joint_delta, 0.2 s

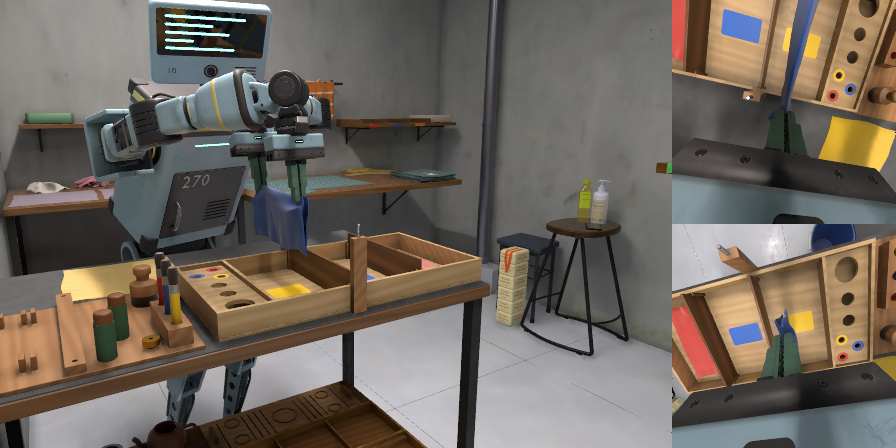R joints 129 19 -87 50 -93 96 50, 686 -210 216, 13 -5 -99, -34 -94 0, 3. L joints 130 -8 -84 75 -94 90 -117, 499 -143 215, 25 -10 -96, -34 -94 0, 3. Torso joints 388. Base. Camera 1386 -937 377, -62 75 -21, 77 64 -1

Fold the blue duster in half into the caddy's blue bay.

R501504501510500501505497 L501501501506501502505497 B543484501
